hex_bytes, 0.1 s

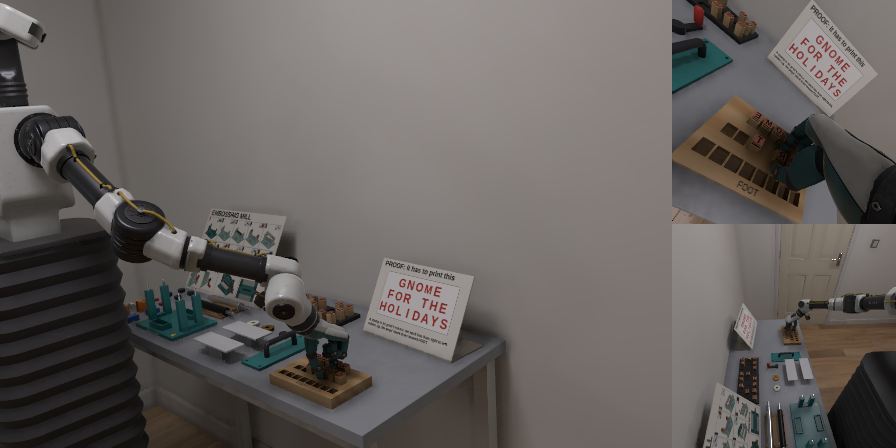R -67 552 1177, 0 100 0, 70 0 72, 10, tips 16 29 124, 16 63 125, 7 45 63, -10 43 56, -22 41 51. Base. Camera 595, -2 20 98, 100 8 0

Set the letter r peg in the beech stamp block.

7FB7FE7E1800800800E1A800800800803815809800800800800800800800800800800800800
